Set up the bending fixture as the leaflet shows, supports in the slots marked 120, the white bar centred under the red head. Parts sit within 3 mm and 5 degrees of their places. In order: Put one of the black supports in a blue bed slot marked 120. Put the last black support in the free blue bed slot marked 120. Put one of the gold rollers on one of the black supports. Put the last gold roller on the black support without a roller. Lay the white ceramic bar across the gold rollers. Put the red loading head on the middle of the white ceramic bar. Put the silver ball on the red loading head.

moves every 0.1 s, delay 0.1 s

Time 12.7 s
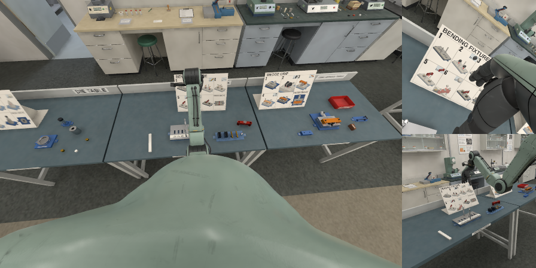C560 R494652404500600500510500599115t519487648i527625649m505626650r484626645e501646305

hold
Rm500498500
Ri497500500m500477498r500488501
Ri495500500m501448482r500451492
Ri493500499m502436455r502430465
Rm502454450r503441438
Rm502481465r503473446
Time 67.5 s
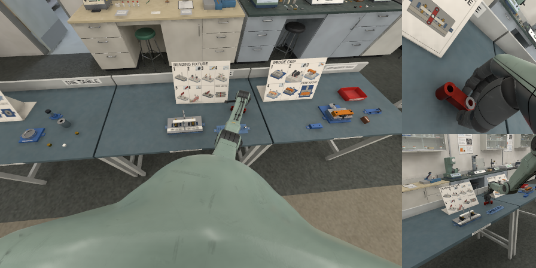C560 R578701422516599496525500597026t520533649i530580650m508577650r487549580e534633315

Rt500504500i500496500m500495500
Rt500499500i500496500m500499500
Ri500496500
Ri500496500
Rt500505499i500499500m500497499
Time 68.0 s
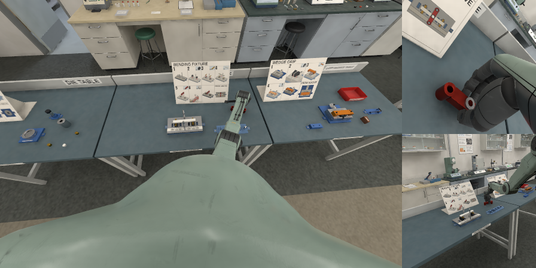C560 R578701422516599496525500597022t519533649i531574650m508575650r487549580e534633315

Rt501513497i499497499m499494498r500500497
Rt502519495i499493498m499491497r500500496
Rt502520494i499492497m499491496
Ri499491497m500490496r500500497
Rr500500497
R500496501r500500497
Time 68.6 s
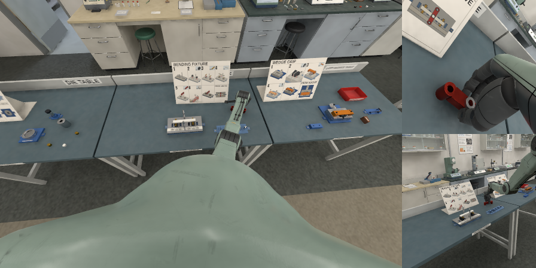C560 R578701422516599496525500597019t520536648i530574650m509574650r487549575e534633314

R500491501r500501497
R500484500r500501497
R500481500
R500480500r500501497
R500482500
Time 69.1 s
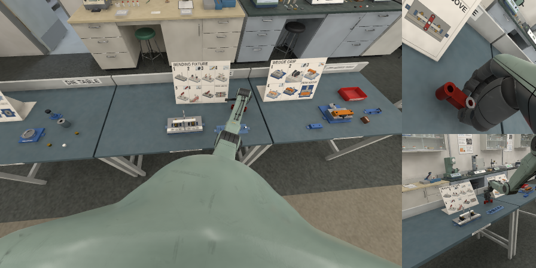C560 R578695422516599496525500597019t520536648i530574650m509574650r487550571e534634314

R500490500
Rr500501498
hold
hold
R492493497500495500500
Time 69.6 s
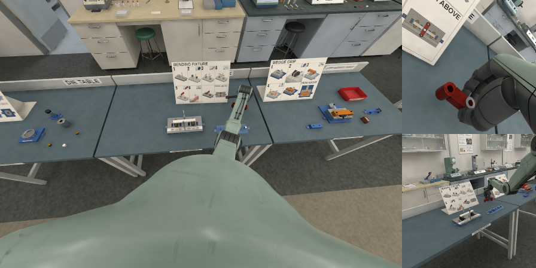C560 R578691422516599496525500597019t520536648i530574650m509574650r486551567e534634314

R482487494500489500500
R474486490500486500500
R469488488500484500500
R468489488500482500500
R467490488499482501500
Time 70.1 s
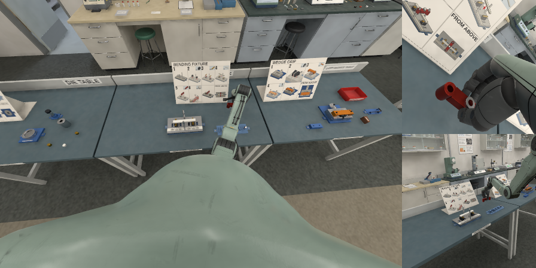C560 R564685417518598501497499600019t520536648i530574650m509574650r486551567e529641307

R467490488499482501500
R467491487499482501500
R466491487499482501500
R466491488499482501500
R467491488500482501500
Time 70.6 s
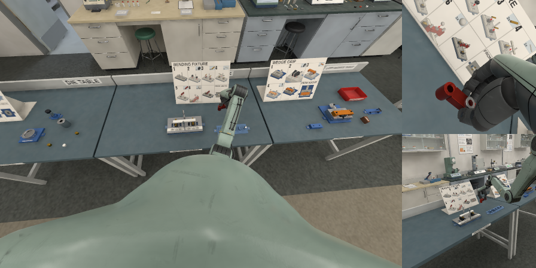C560 R545680411516598507463500593019t520536648i530574650m509574650r486551567e525646302

R467492487499482501500
R466492487499482501500
R466492488499483501500
R467493488499483500500
R466492488499482500500
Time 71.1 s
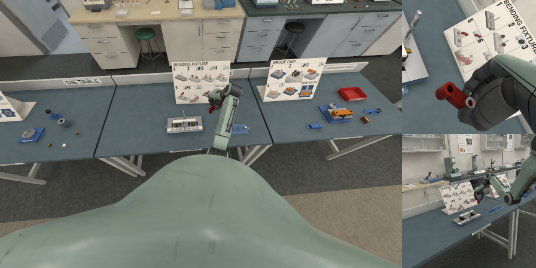C560 R525675403513598512432500573019t520536648i530574650m509574650r486551567e521648300

R466492487499482501500
R467492487499482501500
R467493488499482501500
R466493488499482501500
R466493488499482500500
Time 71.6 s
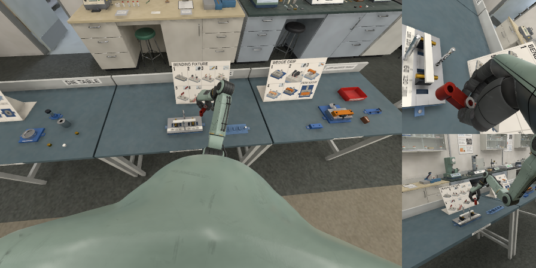C560 R506671397508599515411501546019t520536648i530574650m509574650r486551567e517648301

R466493488499482500500
R467493487499482501500
R467493487500482501500
R467494488500482500500
R466494488499483500500
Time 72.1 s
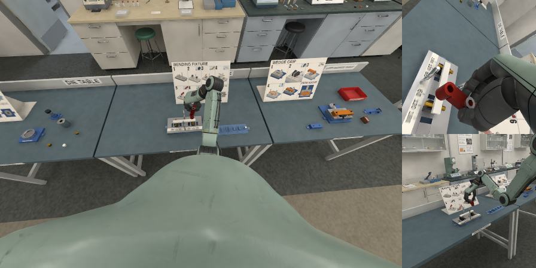C560 R487668390503599517401501513019t520536648i530574650m509574650r486551567e511647304

R468495489499484500500
R471497490499485501500
R480501492499489501500
R490503496500494500500t500518495m499490496
R496502498500497500500
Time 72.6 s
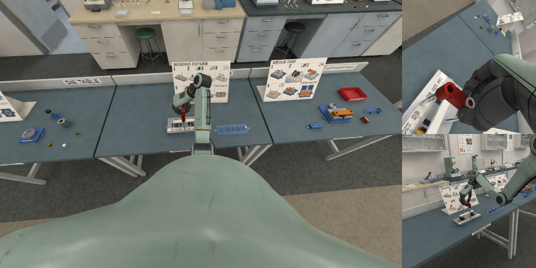C560 R476668386500599516400501492019t519536648i530574650m509574650r486551567e506645306

hold
hold
hold
R500503500500501501500
R500507501500502501500
R501509500
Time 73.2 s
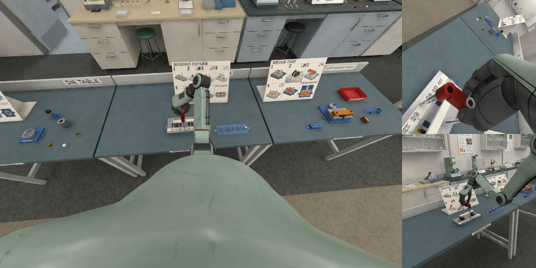C560 R475669386499599516400500493019t519536648i530574650m509574650r486551567e506646306

R500510500
R500516500
R500523501
R500521501
R500517500
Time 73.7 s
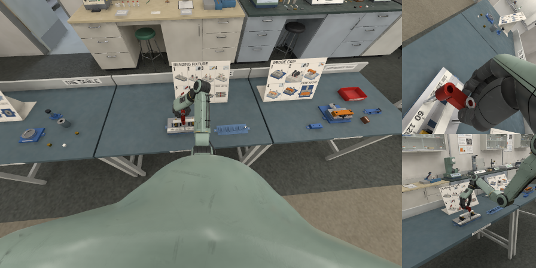C560 R475678386499599515400500493019t519536648i530574650m509574650r486551567e506648303

R500513500
R500509500
hold
hold
hold
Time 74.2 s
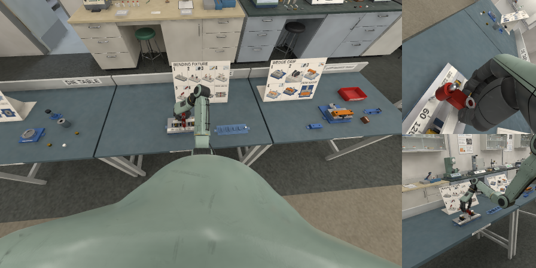C560 R475684386499599516400500493019t519536648i530574650m509574650r486551567e506649302

R500501501t501509498i500496499m499495498
R500500501t500501500i500500501m500499500
Rt500499500i500501500m500501500
hold
Rt500500499i500501499m500501499
R500498500t500499500i500501500m500501500
R500487500t500495500i500505500m500505500r500500501
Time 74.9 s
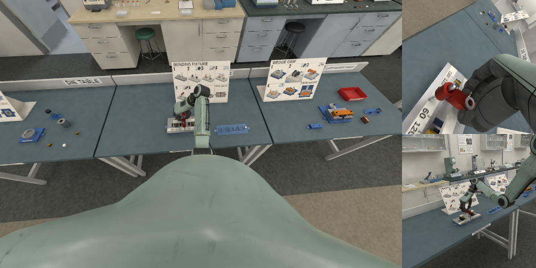C560 R475683386499599516400500493023t519534648i531576650m509576650r486551567e506648302

R502475500499501500500t500491500i500509500m500509500r500498506
R508469499499506500500t500493500m500509500r500499506
R517470499499511501500t500497500i500505500m500505500r500499506
R530478498498515501500r500499506
R541486498498517501500r500499505
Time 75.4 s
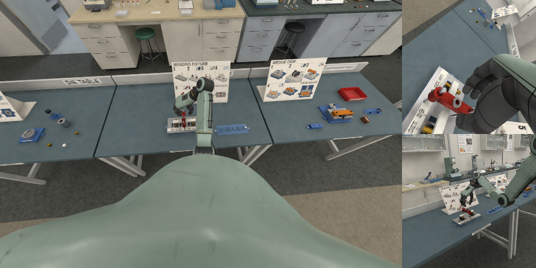C560 R483669386501599514400499509040t519526649i531585650m509586650r487549575e509648303

R546494497498517501500r500499504
R547499497498518501500
R547503498498518501500
R547506498499517501500
R546507498499517501500
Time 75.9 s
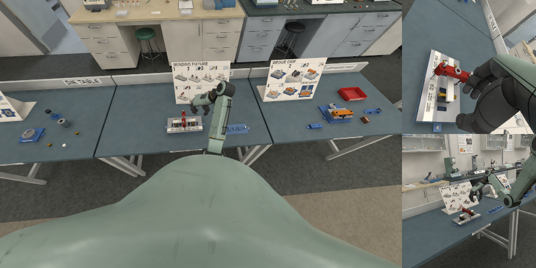C560 R510668384502599511409497542040t519526649i531585650m509586650r487548579e519651296

R546508497499518502500
R546509497499518501500
R546510497499517501500
R545511498499517501500
R545512498499518501500
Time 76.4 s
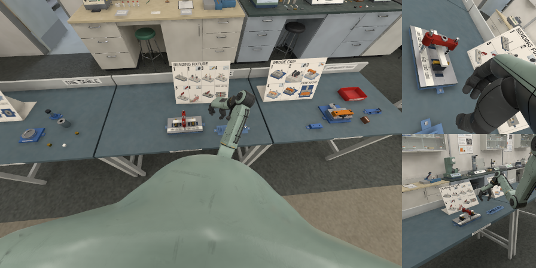C560 R535674383501600508429495570040t519526649i531585650m509586650r487548579e527653290

R545512497500518501500
R545513497500517501500
R545514498500517501500
R545514498500518501500
R544516497500518501500
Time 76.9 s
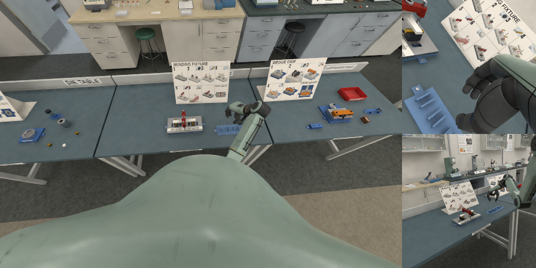C560 R561681381500600507457493590040t519526649i531585650m509586650r487548579e533653285

R544517497501518501500
R543518498501517501500
R540519498501516501500
R530518498501514500500
R519515499501510500500
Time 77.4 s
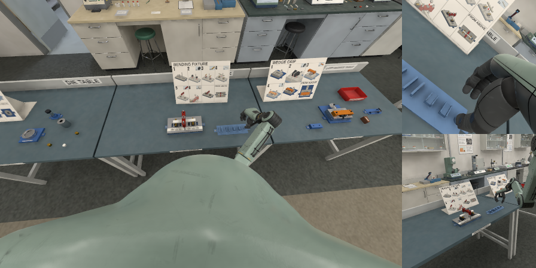C560 R583691379498600508487492599040t519526649i531585650m509586650r487548579e537653282

R509509500501505499500
R502503501500502499500
hold
hold
R499509500t500502500i500499500m500498500
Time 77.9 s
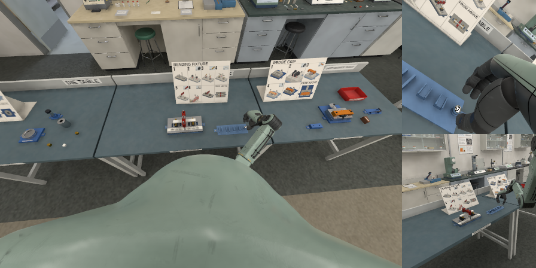C560 R585694379499600508492491599040t519526649i531585650m509586650r487548579e537653281

R499517501501499499500t500505500i500496500m500495500
R499519501
R499516500t500504500i500496500m500495500
R499509499t500504500i500496500m500495500
Rt500504500i500496500m500495500
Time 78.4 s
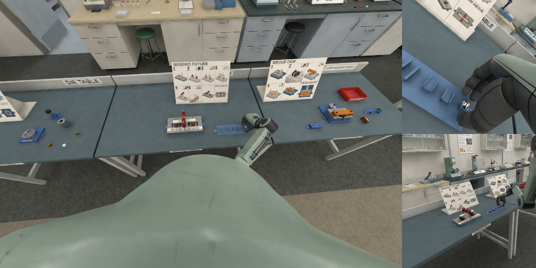C560 R585702380500600509491491599028t519532649i531580650m509579650r487548579e536654280

R500500500t500504500i500496500m500495500
Rt500504500i500496500m500495500
Rt500504500i500496500m500495500
Rt500504500i500496500m500495500
Rt500504500i500496500m500495500
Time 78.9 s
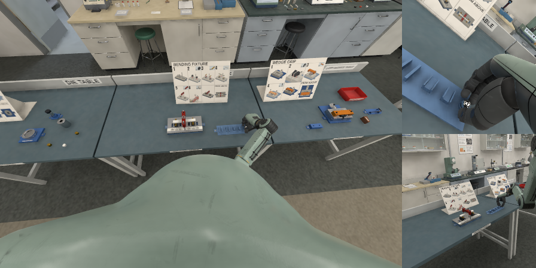C560 R585702380500600509492491599015t519538649i531574650m509571650r487548579e536654280

Rt500499500i500495500m500499500
Rt500499500i500495500
Ri500495500
Rt500503499i500499499m500498499
Rt500507498i499498499m499496498r500500499
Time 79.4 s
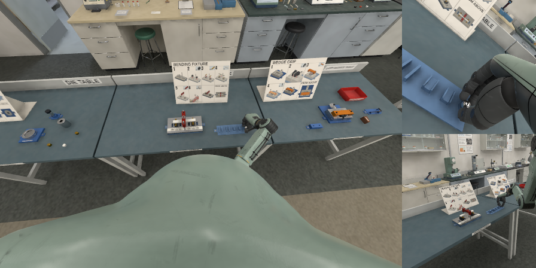C560 R585702380500600509492491599013t519538649i531568650m509570650r487548579e536654280

Rt501511497i499497498m499494497r500500496
Rt501508498i499497499m499495498
Rm500496499r500500496
Rr500500497
Rr500500497
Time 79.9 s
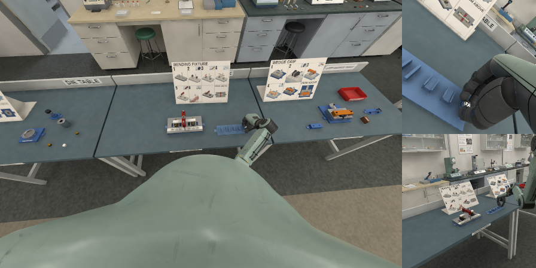C560 R585702380500600509492491599011t520539648i531569650m508569650r487549574e536654280

R500499500t500507498r500501497
R500494500
R500488500r500501497
R500484500
R500482500r500501497
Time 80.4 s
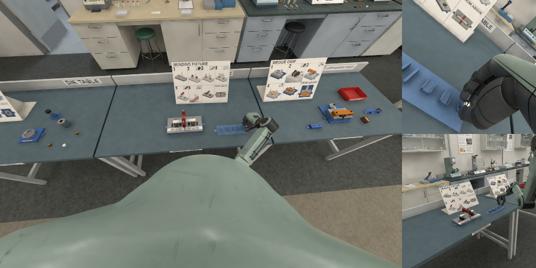C560 R585698380500600509492491599010t520540648i531569650m508569650r487550570e536654281

R500488500
hold
Rr500501499
hold
R498499500
R490493500500497500500
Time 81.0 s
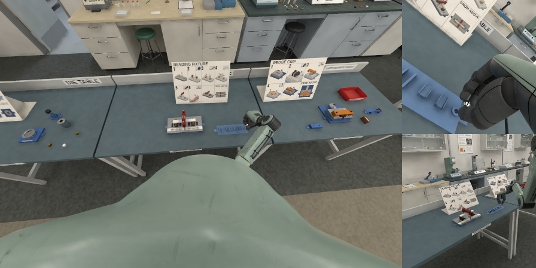C560 R585694380500600509492491599010t520540648i531569650m508569650r487551567e536654281

R479488501500493500500
R467485502500490500500
R457485503499488500500
R453485503499487500500
R451486503500487501500t499509498i499496499m500495498
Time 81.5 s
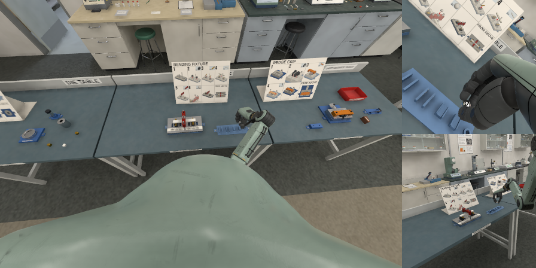C560 R566687381499600509473491596010t520540648i531569650m508569650r487551567e531655281

R451488503500487501500m500494497
R452488503500486501500t499510497i499495498
R452488503500486501500
R451490503499486501500
R450490503499486501500i500497499
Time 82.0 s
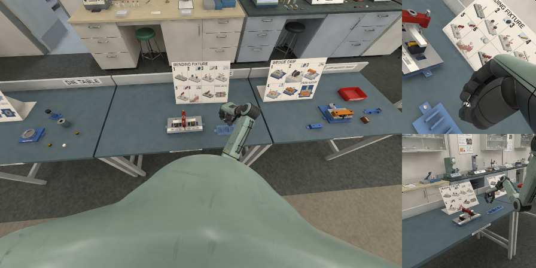C560 R538680382496600508449492585010t519540648i530568649m508569650r487551567e524656283

R451489503500487501500
R451490503500487501500
R451491503500487501500
R452491504500487501500
R451492503500486501500
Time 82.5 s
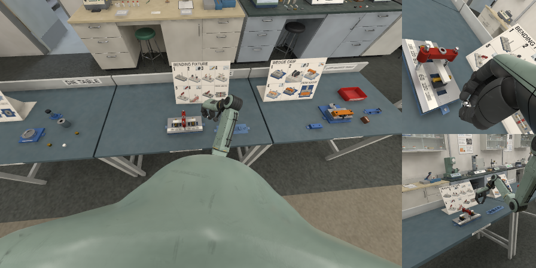C560 R511675384494600506429492570010t519540648i531568649m508569650r487551567e518655288

R450493503500486501500
R451494503500487501500
R452495503500487500500
R453497503500488500500
R462502502500490501500t501509497
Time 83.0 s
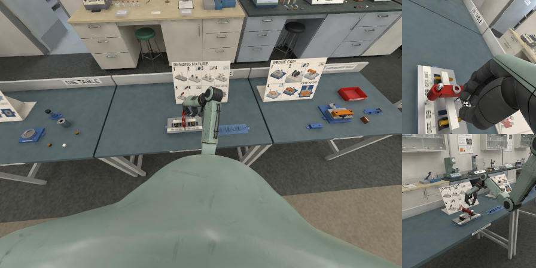C560 R481672386493600504412492548010t519540648i531568649m508569650r487551567e510653295

R475507501500492501500t501510497m499493497
R488508501500496501500
R497508500t500509498m499494497
R500509500t500507498i499498499m500495498
R500508500
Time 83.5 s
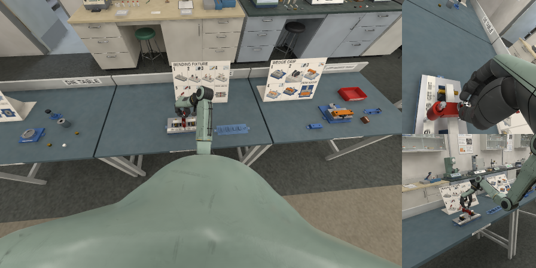C560 R476677386492600504410492543010t519540648i531568649m508569650r487551567e507652295

R500505500
hold
hold
Rt500504499i500499500m500498499
R500500500t500500501i500499500m500499500
Rt500499500i500501500m500501500
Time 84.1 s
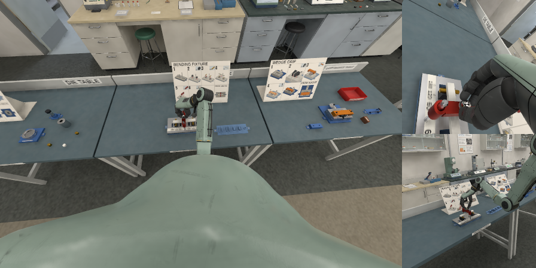C560 R476678386492600504410491543011t519539648i531568649m508569650r487551567e507653295

hold
Rt500499500i500502500m500501500
R500498500t500499500m500502500
R500489500t500495500i500506500m500506500r500500501
R501480500t500492500i500510500m500512500r500498506
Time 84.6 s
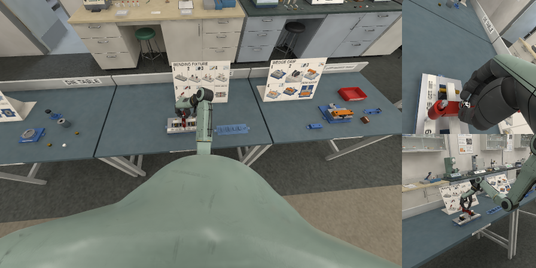C560 R476677386492600504410491543015t519537649i531571649m508571650r487551567e507652295

R503478499t500489500i500513500m500513500r500497508
R505479497t500489500i500513501m500512500r500497508
R512477494t500489500i500512501m500511500r500499506
R518475492t501489500i500511500m500511500r500500504
R518478492i500508500
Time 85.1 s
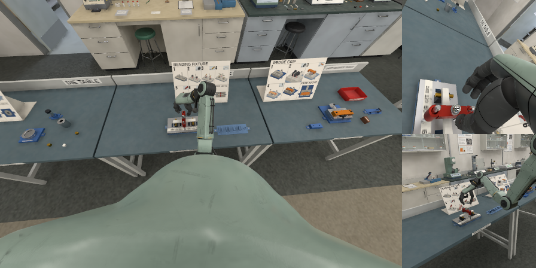C560 R481663384492600504410491543053t519520649i531591650m508592650r487548578e510651298

R514485494t500497500
R508493497r500500501
hold
hold
hold
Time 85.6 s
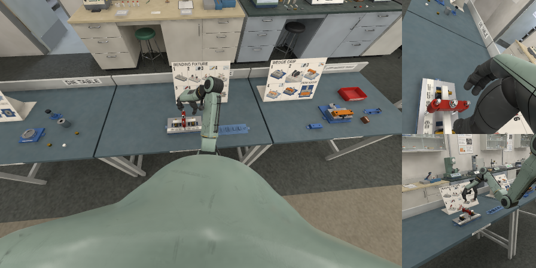C560 R485659382492600504410491543060t519516649i531596650m508596650r487548580e512650299

hold
hold
hold
hold
hold
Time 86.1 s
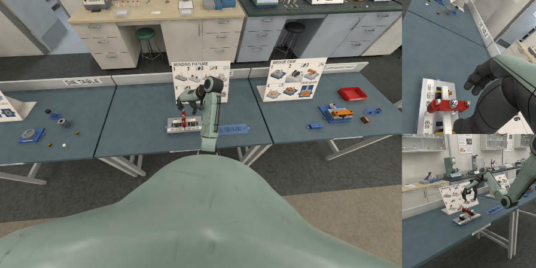C560 R485659382492600504410491543060t519516649i531596650m508596650r487548580e511650299

hold
hold
hold
hold
hold
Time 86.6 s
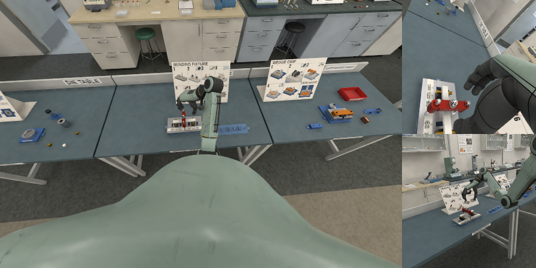C560 R485659382492600504410491543060t519516649i531596650m508596650r487548580e511650299

done
